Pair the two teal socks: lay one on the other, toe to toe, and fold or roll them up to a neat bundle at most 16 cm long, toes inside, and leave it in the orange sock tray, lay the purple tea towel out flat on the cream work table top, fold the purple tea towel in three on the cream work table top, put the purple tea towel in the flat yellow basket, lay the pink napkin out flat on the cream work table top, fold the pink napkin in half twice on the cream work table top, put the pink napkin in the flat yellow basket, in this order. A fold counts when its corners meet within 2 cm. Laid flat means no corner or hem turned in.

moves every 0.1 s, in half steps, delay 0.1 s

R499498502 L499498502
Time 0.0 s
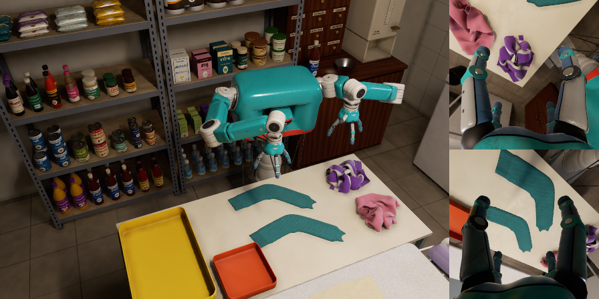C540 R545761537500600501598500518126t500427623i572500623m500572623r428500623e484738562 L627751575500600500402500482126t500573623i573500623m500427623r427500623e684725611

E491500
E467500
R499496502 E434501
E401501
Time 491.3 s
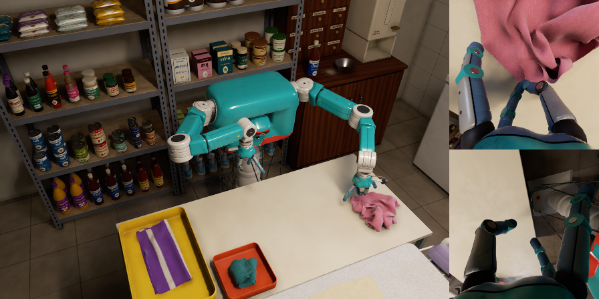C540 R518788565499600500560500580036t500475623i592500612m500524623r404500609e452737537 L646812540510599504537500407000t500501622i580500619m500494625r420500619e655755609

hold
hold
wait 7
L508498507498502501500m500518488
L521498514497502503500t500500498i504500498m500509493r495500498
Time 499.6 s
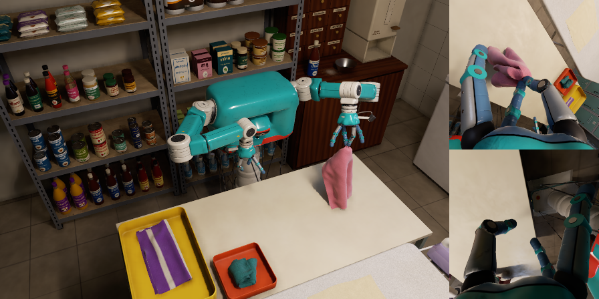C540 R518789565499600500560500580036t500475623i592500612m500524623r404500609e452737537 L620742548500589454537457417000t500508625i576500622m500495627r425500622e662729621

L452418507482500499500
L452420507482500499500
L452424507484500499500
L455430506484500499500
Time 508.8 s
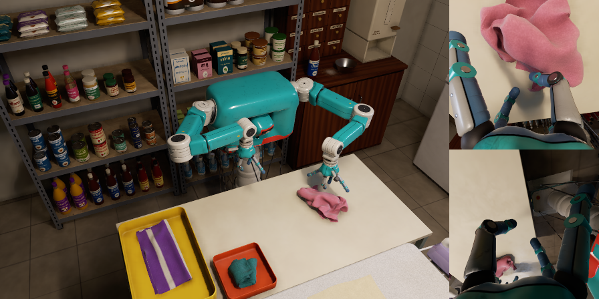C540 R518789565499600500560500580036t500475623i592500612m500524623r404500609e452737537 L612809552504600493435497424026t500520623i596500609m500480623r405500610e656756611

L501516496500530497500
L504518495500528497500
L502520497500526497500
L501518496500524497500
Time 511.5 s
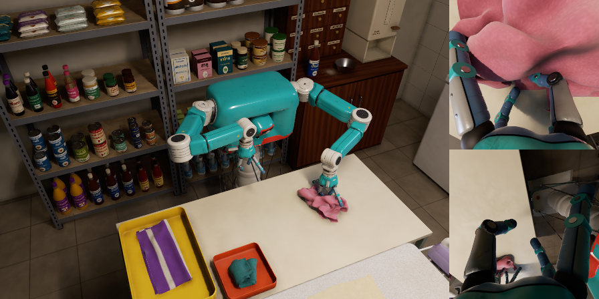C540 R518789565499600500560500580036t500475623i592500612m500524623r404500609e452737537 L613823550505599491411500454020t500517623i596500608m500483623r405500610e655762611

Lt500496500m500504500
Lt500496500m500504500
Lt500496500m500504500
Lt500496500m500504500
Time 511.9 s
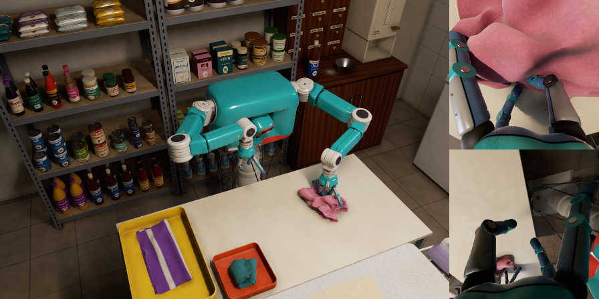C540 R518789565499600500560500580036t500475623i592500612m500524623r404500609e452737537 L613823550505599491411500454012t500513623i596500608m500487623r405500610e655762611

Lt500496500m500504500
Lt500496500m500504500
Lt500496500m500504500
Lt500496501m500504501
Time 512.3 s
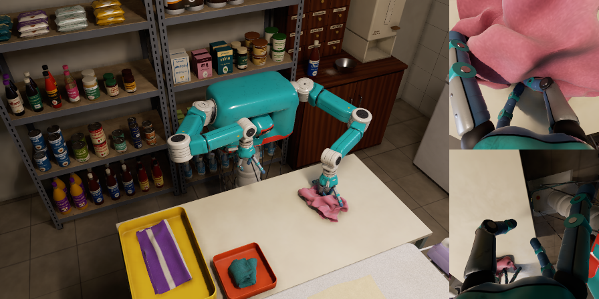C540 R518789565499600500560500580036t500475623i592500612m500524623r404500609e452737537 L613823550505599491411500454001t500507623i596500608m500492623r405500610e655762611

Lt500496500m500504500
Lt500495500m500505501
Lm500507502
Lt500493496i499500501m500509495r499500499
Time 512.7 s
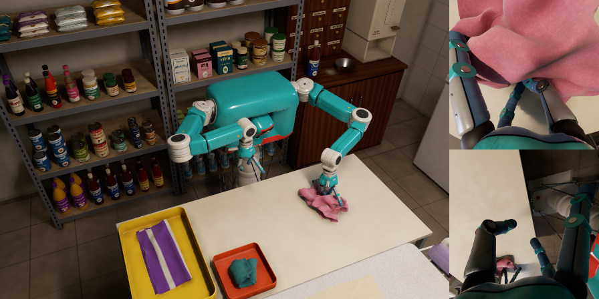C540 R518788565499600500560500580036t500475623i592500612m500524623r404500609e452737537 L613823550505599491411500454000t500506625i596500608m500493625r405500610e656762611

L503494502500500503500t500486492i496500503m500517488r501500501
L506480505501498508500t500483490i495500504m500523483r504500504
L508462509501496516500i495500504m500522485r506500505
L511454513501496518500i495500504r506500505
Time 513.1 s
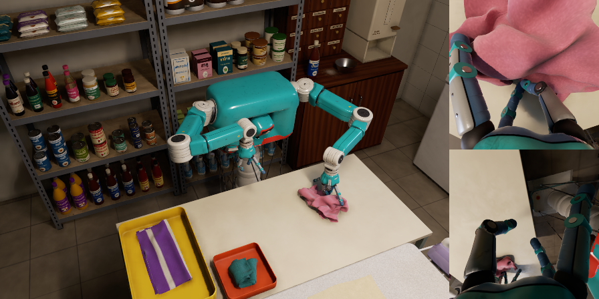C540 R518789565499600500560500580036t500475623i592500612m500524623r404500609e452737537 L614819551499600492412495453000t500500622i592500612m500495625r409500613e658761613

L513456512503496517500i495500504m500524484r505500504
L512462511502496514500t500488492i494500504r504500503
L507474508502496511500t500503501i494500504m500503498
L502486504t500504501i498500501r497500498
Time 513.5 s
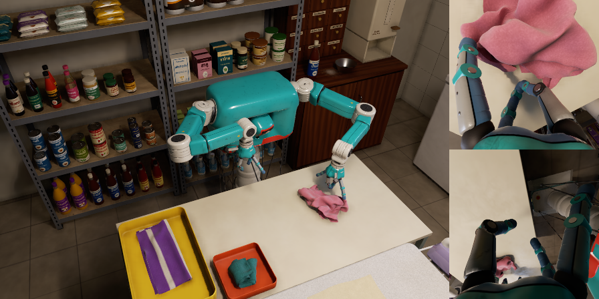C540 R518789565499600500560500580036t500475623i592500612m500524623r404500609e452737537 L617812553489599493414487450000t500499622i586500616m500494626r413500616e661759617

Li505500497m500504497r494500495
Lt500497498i507500495m500509495r493500494
Lt500493496i504500497m500513492r496500496
Lt500492495i499500501m500514491r498500498
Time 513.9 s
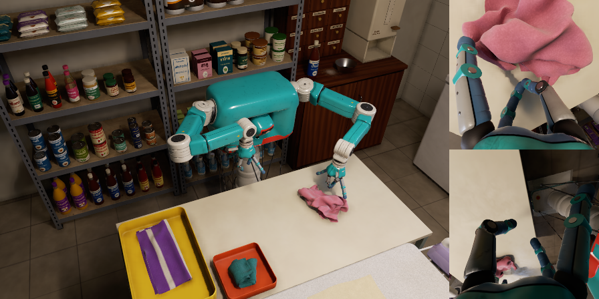C540 R518789565499600500560500580036t500475623i592500612m500524623r404500609e452737537 L617812553488599493415486450000t500502623i590500614m500495624r411500615e661758618

Li496500503r499500499
Lt500492495i495500503m500514491r499500499
Lt500492495i497500502m500516490r499500499
Li498500501
L499496502500506497500t500497497i501500500m500510493
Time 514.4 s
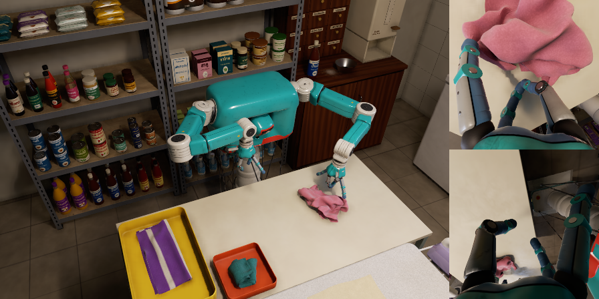C540 R518789565499600500560500580036t500475623i592500612m500524623r404500609e452737537 L617812553488599493415486450000t500502622i586500617m500495624r414500617e661758618

L497496500498514496500t500512501i505500496m500494498r496500497
L493498500496522495500t500526502i509500493m500478499r491500493
L487498501496528495500t500522501i508500493m500475500
L484500501495532494500t500517500i508500493
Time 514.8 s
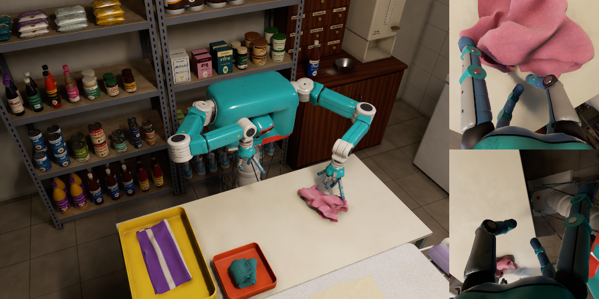C540 R518789565499600500560500580036t500475623i592500612m500524623r404500609e452737537 L616812552490599493409488461020t500519624i590500614m500485622r411500615e661758617

L484500501495534494500i507500494r496500497
L483502500495534494500r497500497
L480502500495534494500i503500497r497500497
L478506499495530494500i501500499r497500497
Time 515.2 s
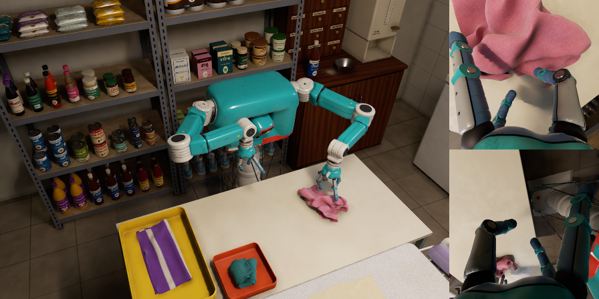C540 R518789565499600500560500580036t500475623i592500612m500524623r404500609e452737537 L612813552493599491401492489046t500530623i596500609m500470623r406500611e659758615

L478512499495526494500
L482518501498518496500
L486524502
L492520501
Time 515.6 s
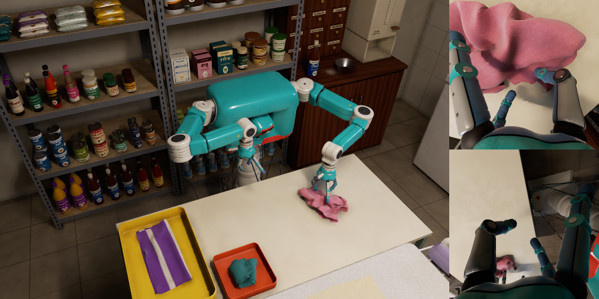C540 R518789565499600500560500580036t500475623i592500612m500524623r404500609e452737537 L608818552494599490400495502046t500530623i596500608m500470623r404500609e657760613

L496508502
hold
hold
L499500502
L500506500
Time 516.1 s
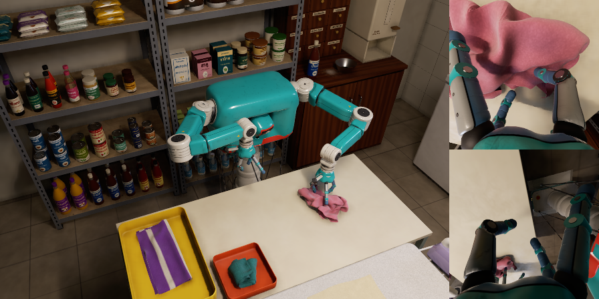C540 R518789565499600500560500580036t500475623i592500612m500524623r404500609e452737537 L607819552494599490400495502046t500530623i596500608m500470623r404500609e657761612

L499512502
L499512502
L499510502
L499508502
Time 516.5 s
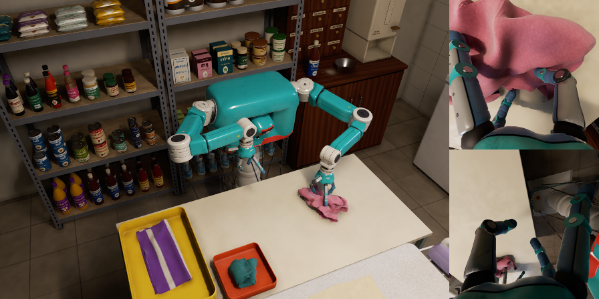C540 R518789565499600500560500580036t500475623i592500612m500524623r404500609e452737537 L607822552494599490400494502046t500530623i596500608m500470623r404500609e656763612

L499504502
hold
Lm500499501
L499500502500500500500
Lt500495500m500502501
Lm500503501
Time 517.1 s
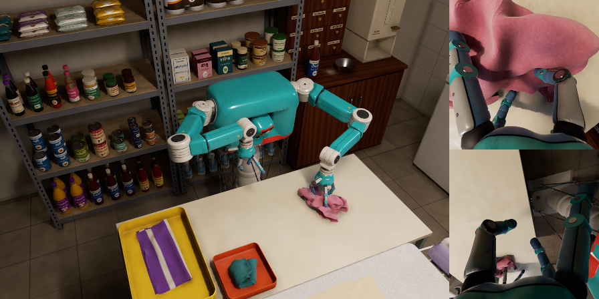C540 R518789565499600500560500580036t500475623i592500612m500524623r404500609e452737537 L607823552495599490400495502046t500530623i596500608m500471622r404500609e656763612

Lt500494500m500504501
Lt500494500m500504501
Lt500494500m500504501
Lt500494500m500504501
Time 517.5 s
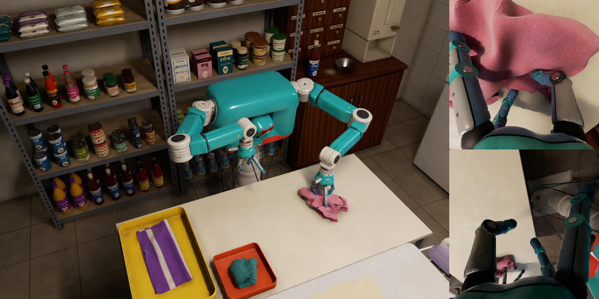C540 R518789565499600500560500580036t500475623i592500612m500524623r404500609e452737537 L607823552495599490400495502032t500522623i596500608m500476623r404500609e656763612

Lt500494500m500504500
Lt500494500m500505500
Lt500494500
Lt500494500m500504501
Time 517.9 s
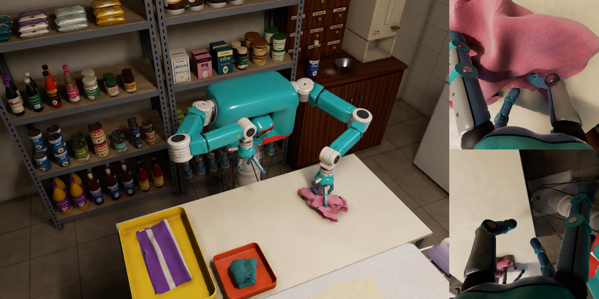C540 R518789565499600500560500580036t500475623i592500612m500524623r404500609e452737537 L607823552495599490400495502021t500516624i596500608m500481623r404500609e656763612

Lt500494500m500504501
Lt500494499m500504500
Lt500494499m500505500
Lt500494499m500505500
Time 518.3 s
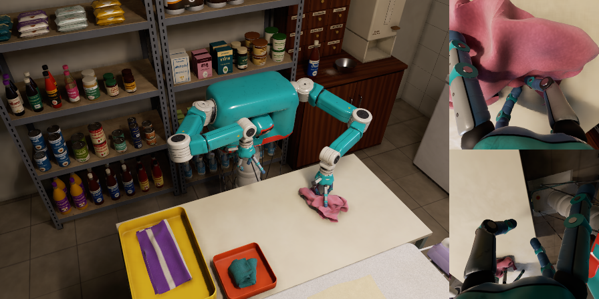C540 R518789565499600500560500580036t500475623i592500612m500524623r404500609e452737537 L607823552495599490400495502008t500508623i596500608m500486623r404500609e656763612

Lt500495500
Lt500496499m500501499
Lt500494497i499500501m500508497r501500501
Lt500491494i496500504m500513493r504500503
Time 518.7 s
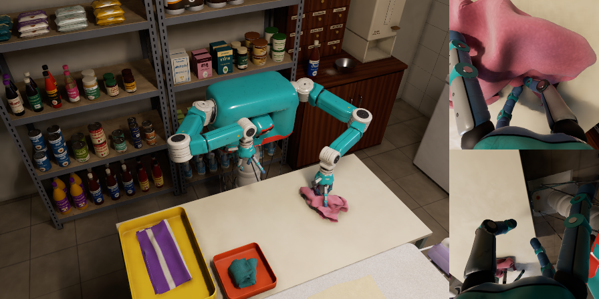C540 R518789565499600500560500580036t500475623i592500612m500524623r404500609e452737537 L607823552494599490400495502005t500506624i596500608m500487624r404500609e656763612

Lt500490494i495500504m500515493r505500504
Li495500504r505500504
Li495500504m500511494r505500504
Li495500504r505500504
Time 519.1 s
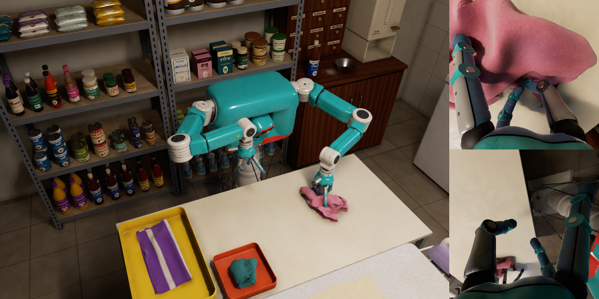C540 R518789565499600500560500580036t500475623i592500612m500524623r404500609e452737537 L607823552494599490400495502000t500504623i592500612m500491622r408500612e656763612

L500496503i494500504r506500504
L502488504i494500504r506500504
L504478505502498501500i495500503r506500503
L503468502503496500500i495500503r506500503
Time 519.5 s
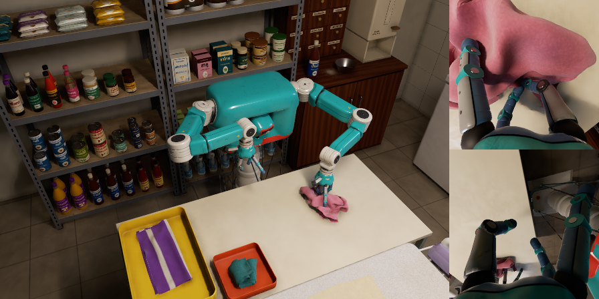C540 R518789565499600500560500580036t500475623i592500612m500524623r404500609e452737537 L607822552494599490400495502000t500504623i585500617m500491622r416500617e657762613

L504464501503496500500r506500503
L503464502503496500500i496500502
L503464502502496501500r504500502
L502464501502496501500i497500501r503500502
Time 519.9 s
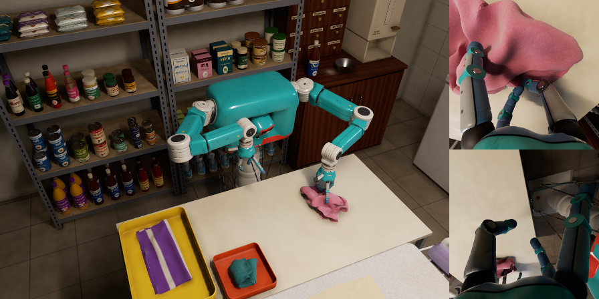C540 R518789565499600500560500580036t500475623i592500612m500524623r404500609e452737537 L608816552495600492400494499000t500504623i580500620m500491622r422500620e657759612

L502466501503496500500i497500501
L502472501i497500501
L502480501
Lr501500500
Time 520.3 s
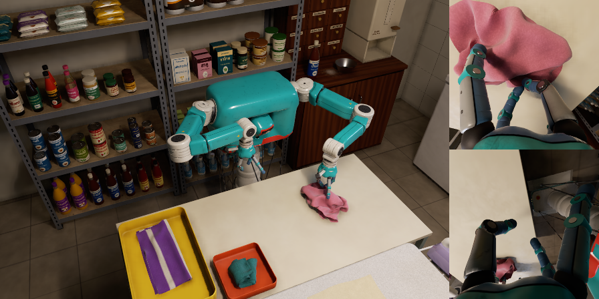C540 R518789565499600500560500580036t500475623i592500612m500524623r404500609e452737537 L609810552495600493400494496000t500504623i576500621m500491622r424500622e657756612

hold
hold
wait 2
L499484502
L498470499
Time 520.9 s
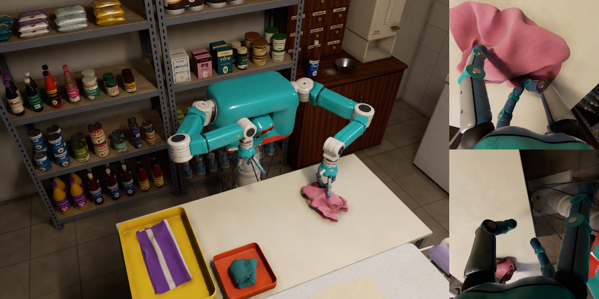C540 R518789565499600500560500580036t500475623i592500612m500524623r404500609e452737537 L609809552495600493400494496000t500504623i576500622m500491622r425500622e657756612

L498454499
L497444498
L495438496
L495436496
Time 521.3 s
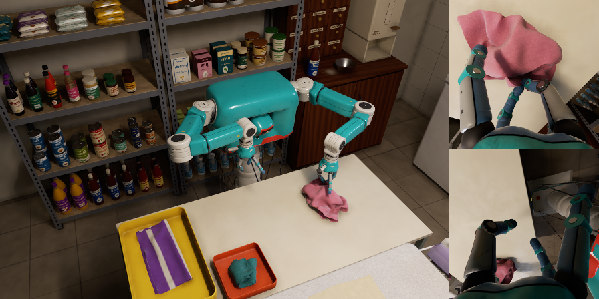C540 R518789565499600500560500580036t500475623i592500612m500524623r404500609e452737537 L608799552495600493400494496000t500504623i576500622m500491622r425500622e657750611

L494434495
L494434495
L495434496
L494432498499500502500
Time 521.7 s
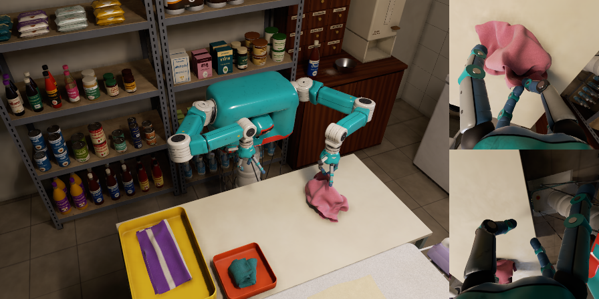C540 R518789565499600500560500580036t500475623i592500612m500524623r404500609e452737537 L607788550495600493400494496000t500504623i576500622m500491622r425500622e655745610

L493432500498500503500
L494430501496500502500
L496432502496500502500
L496434502498500503500
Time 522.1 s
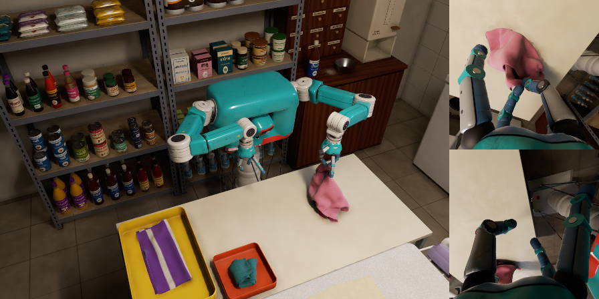C540 R518789565499600500560500580036t500475623i592500612m500524623r404500609e452737537 L606773550493599492400493497000t500504623i576500622m500491622r425500622e654738609

L496432499498500503500
L496432499496500502500
L494432498495500504500
L496430499495500504500e490454507
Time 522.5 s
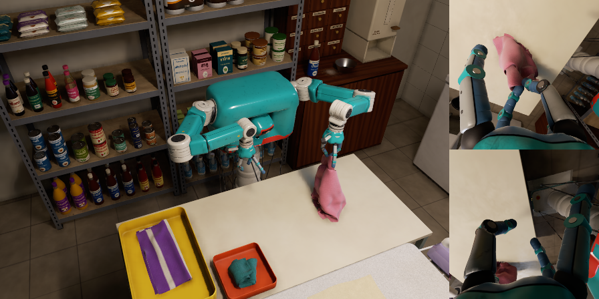C540 R518789565499600500560500580036t500475623i592500612m500524623r404500609e452737537 L605758549491599489401490497000t500504623i576500622m500491622r425500622e652730608

L494430501496500502500e487444511
L496430502496500502500
L494432501496500502500
L493436502498500503500e485462504
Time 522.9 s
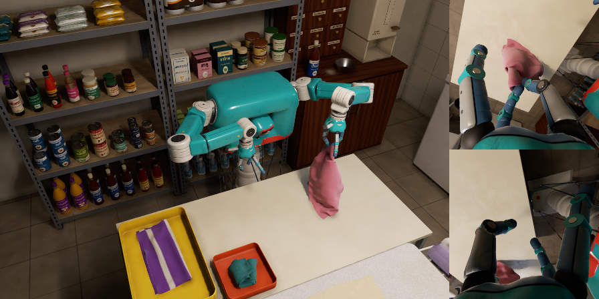C540 R518788565499600500560500580036t500475623i592500612m500524623r404500609e452737537 L604743549488598486401488497000t500504623i576500622m500491622r425500622e648720610

L494450501498500503500
L497464500e491472508
L499480502
hold
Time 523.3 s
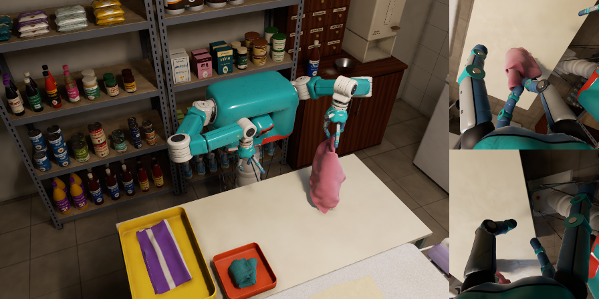C540 R518789565499600500560500580036t500475623i592500612m500524623r404500609e452737537 L603735549487598485401486497000t500504623i576500622m500491622r425500622e647715611

hold
hold
hold
E500487
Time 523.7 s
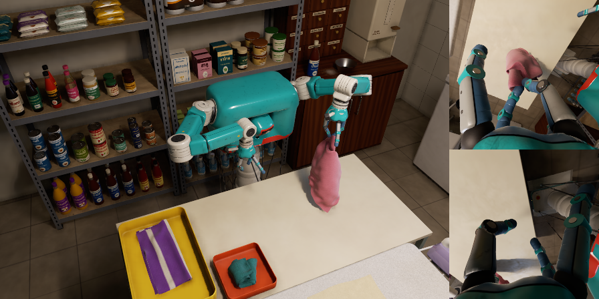C540 R518789565499600500560500580036t500475623i592500612m500524623r404500609e452737537 L603734549487598485401486497000t500504623i576500622m500491622r425500622e646714611

E500461
E500428
E500404
E500397
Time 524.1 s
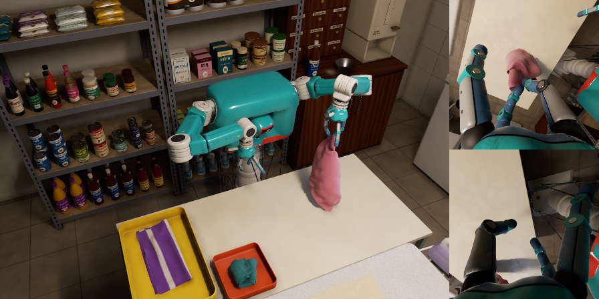C540 R518789565499600500560500580036t500475623i592500612m500524623r404500609e452737537 L603734549487598485401486497000t500504623i576500622m500491622r425500622e646714611

E500412
E500443
hold
hold
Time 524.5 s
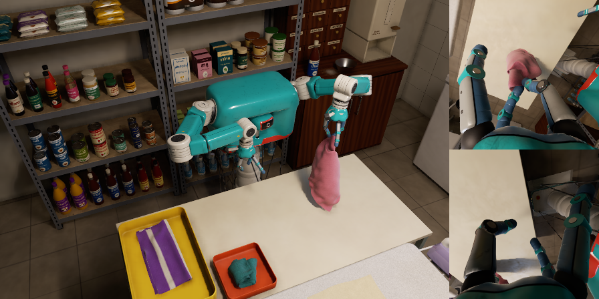C540 R518789565499600500560500580036t500475623i592500612m500524623r404500609e452737537 L603734549487598485401486497000t500504623i576500622m500491622r425500622e646714611

hold
hold
hold
hold
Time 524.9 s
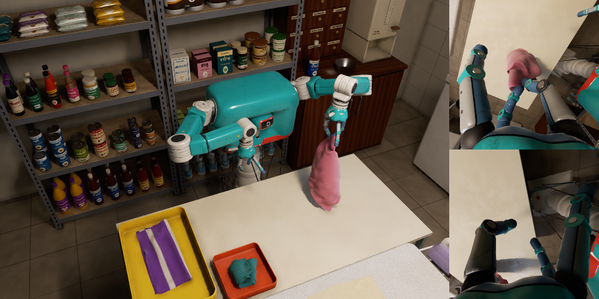C540 R518789565499600500560500580036t500475623i592500612m500524623r404500609e452737537 L603734549487598485401486497000t500504623i576500622m500491622r425500622e646714611

hold
hold
R502496497502508497500t500494500m500507500 L499494502
R506496492506516495500t500489500m500512500 L499492502
R508498489510522493500t500490500m500511500 L499490502497500500500
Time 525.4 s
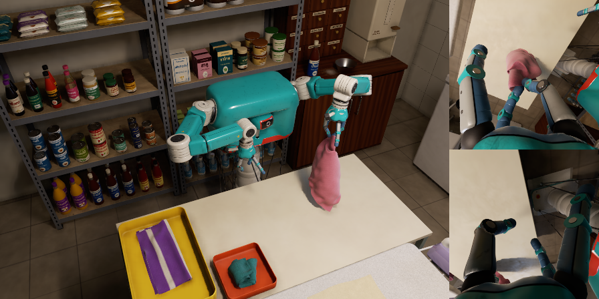C540 R519788564501600503565497576047t500469623i592500612m500530623r404500609e451738537 L603734549487598485401486497000t500504623i576500622m500491622r425500622e646714611

R509498487512528491500 L499488502
R509498487513532489500 L498488503
R511498485513534489500 L496488502
R513500485513534489500 L496488502499500502500
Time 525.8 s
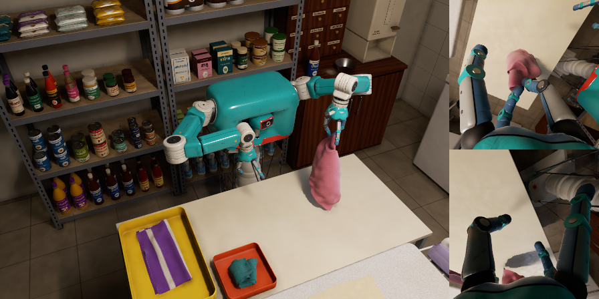C540 R521789561509599510578487561059t500464623i592500612m500536623r404500609e447739538 L603732549486598483401486497000t500504623i576500622m500491622r425500622e646713611

R513500485513532489500 L497488500
R515500486513532489500 L497488500
R515498486513534489500 L496488502
R513498485514534488500 L496488502
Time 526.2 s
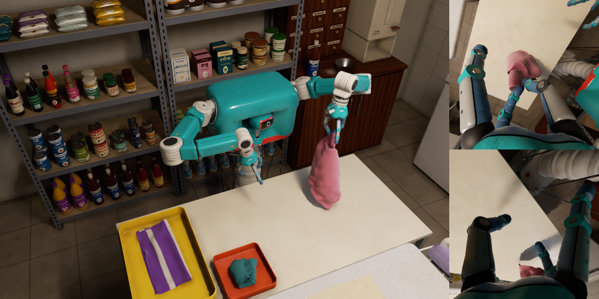C540 R525789558520597516589476538059t500464623i592500612m500536623r404500609e443742539 L603730549486598483401485498000t500504623i576500622m500491622r425500622e645712611

R515498483514534488500 L499488502499500502500
R516500485513532489500 L497488500
R518500486513532489500 L497488500
R516498485513534489500 L499488502
